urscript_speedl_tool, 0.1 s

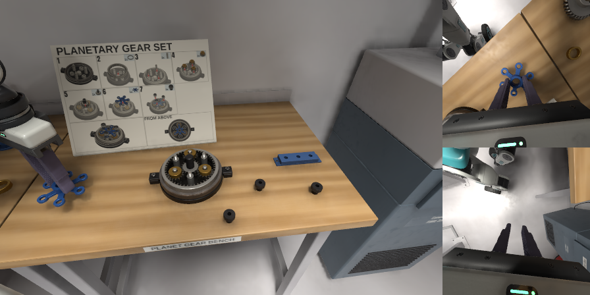R 376 304 13, 0 100 0, 28 0 96, 30. L -358 364 309, 0 100 1, -91 -1 40, 35. Base. Head 22 40. Camera 1272, 0 65 76, 100 0 0

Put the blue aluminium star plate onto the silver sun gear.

speedl(in_tool([0.000, 0.000, 0.000, 0.00, 0.00, 0.00]), a=5) # right
rq_move(195) # right
speedl(in_tool([-0.132, -0.173, -0.102, 0.00, -0.01, 0.12]), a=5) # left
rq_move(254) # left
set_base([0.000, 0.000, 0.00])
set_head([0.00, 0.00])
